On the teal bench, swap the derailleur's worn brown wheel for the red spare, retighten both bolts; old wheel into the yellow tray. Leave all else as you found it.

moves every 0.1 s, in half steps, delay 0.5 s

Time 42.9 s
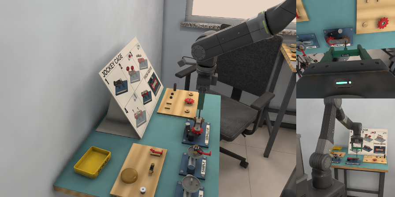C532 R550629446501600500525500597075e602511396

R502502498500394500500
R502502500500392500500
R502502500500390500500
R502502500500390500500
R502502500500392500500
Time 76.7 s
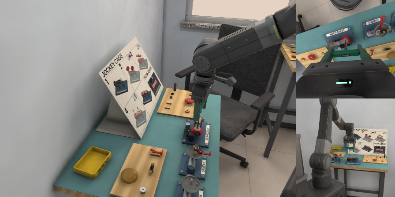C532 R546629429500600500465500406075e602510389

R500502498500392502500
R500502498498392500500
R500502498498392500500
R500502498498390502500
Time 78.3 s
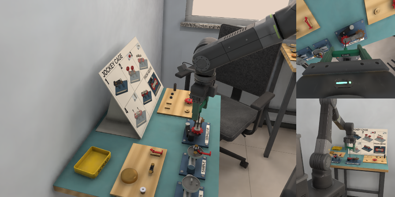C532 R546628429501600500555499584075e603509388

R502498500500608498500
R500498500500608498500
R500498498502606500500
R502500498502606500500
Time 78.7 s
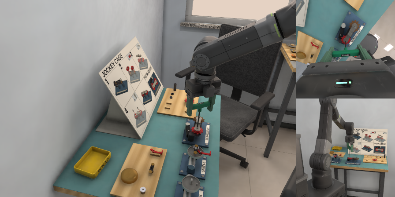C532 R546628429500600499596500527075e603509388

R502498498500608500500
R502500500500608500500
R502500500500606500500
R502498498500606500500
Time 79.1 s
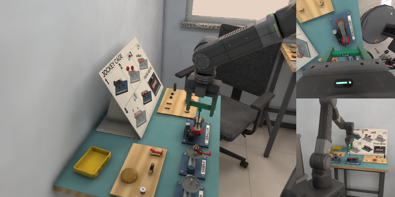C532 R546628429500600500585500448075e603509388

R502498498500608500500
R502498500500608500500
R502500500500606500500
R502500500500606500500
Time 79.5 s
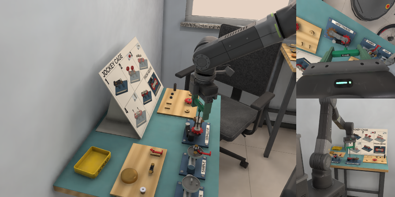C532 R546628429500600500520500402075e603509388

R502498498500608500500
R500498498500608500500
R500498498502606500500
R502498500502606500500
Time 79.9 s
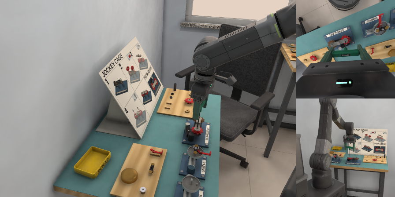C532 R546628429500600500442500418075e603509388

R502498500500608500500
R502500500500608500500
R502500498500606500500
R502498498500600500500
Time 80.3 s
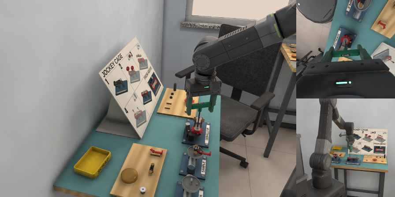C532 R546628429500600500401500486075e603509388

R502498500502562500500
R502498500502522500500
hold
hold
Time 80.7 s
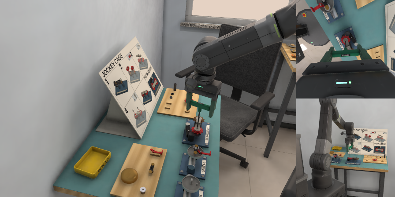C532 R546628429500600500422500563075e603509388

R502506498
R502510498
hold
R502502498
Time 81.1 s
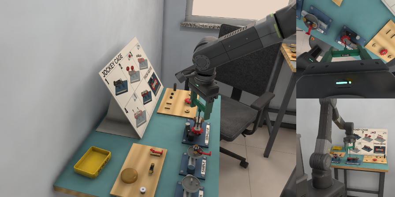C532 R546628429500600500460500592075e603509388

hold
R502502498498500500500
hold
hold
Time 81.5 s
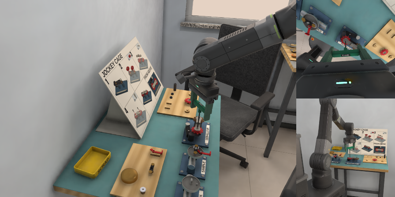C532 R546629429500600501460500592075e602509388

R502502498500454500500
R502502498500410500500
R502502498498394500500
R502502500498392500500
R502502500498392500500
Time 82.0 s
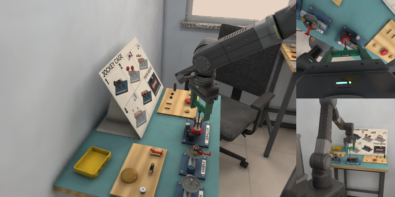C532 R546629429500600500460500592075e602510388

R500502498500392500500
R500502498500390500500
R500502498500390500500
R502502500498392502500
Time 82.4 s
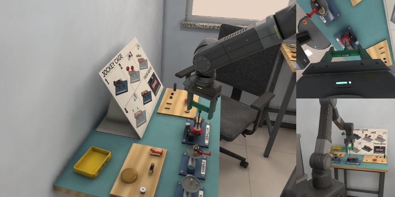C532 R546629429500600501419500559075e602509388

R502502500498392502500
R500502500500392500500
R500502498502390500500
R500502498500390502500
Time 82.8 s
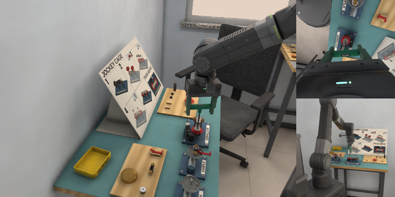C532 R546629429500600501402500481075e602510388

R500502500498392502500
R500502500498392500500
R500502498500392502500
R500502498500392502500
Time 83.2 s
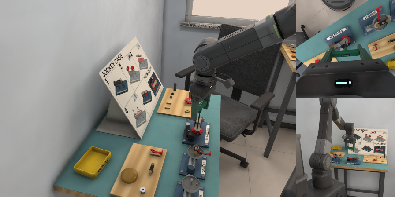C532 R546629429500600500447500415075e602510388

R500502498500390502500
R500502498500390502500
R500502498500392502500
R500502498498392500500
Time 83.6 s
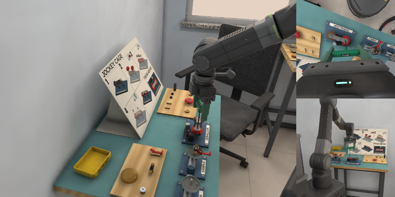C532 R546629429501600500526499403075e602510389

R500502498498392500500
R500502498498392502500
R500502498498390502500
R500502498498390502500
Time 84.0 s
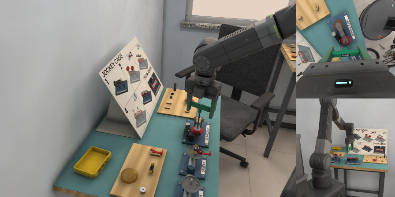C532 R546629429500600500588500453075e602509388

R500502498500400502500
R500496498500438502500
R500490498500484500500
R500490498498540500500
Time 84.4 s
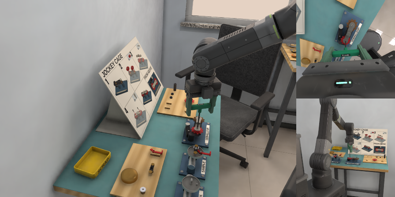C532 R546629429501600500595499532075e602510388

R502494498500586502500
R502498500500604500500
R502498498500606500500
R502500498500606500500
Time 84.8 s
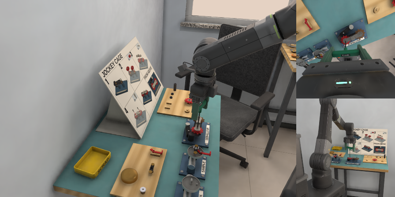C532 R546629429500600500554499584075e602509388

R502500498500606500500
R502500500500606498500
R502498500500608498500
R500498500502608500500
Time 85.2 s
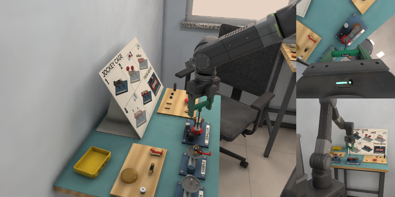C532 R546628429500600500589500546075e603509388

R502498498502606500500
R502498498500606500500
R502500500500608500500
R502500500500608500500
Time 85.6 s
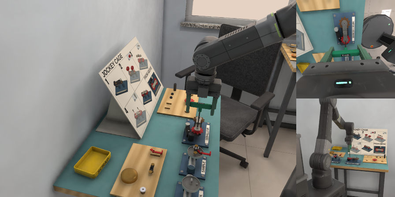C532 R546628429500600499594500467075e603509388

R502498498500606500500
R502498498500606500500
R500498500500608500500
R500500500500608500500
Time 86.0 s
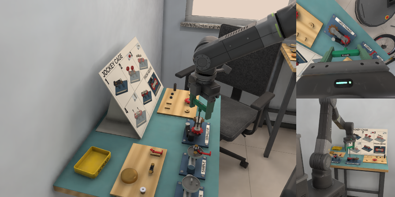C532 R546628429500600500540500408075e603509388

R502500498500608500500
R502498498500606500500
R502498500500606500500
R502498500500608500500
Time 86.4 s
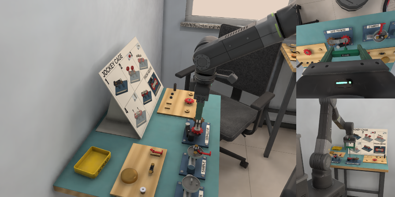C532 R546628429500600500461500408075e603509388

R502498498502608500500
R502498498502606500500
R502500498500606500500
R502500500500608500500
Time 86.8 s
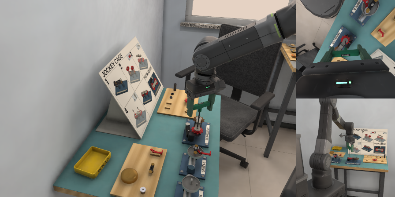C532 R546628429500600500406500466075e603509388

R502498500500600500500
R502498500500562500500
hold
hold
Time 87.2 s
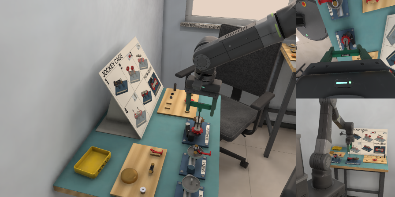C532 R546628429500600500411500546075e603509388

R500498498502500500500
hold
R502498498500500500500
R502500500
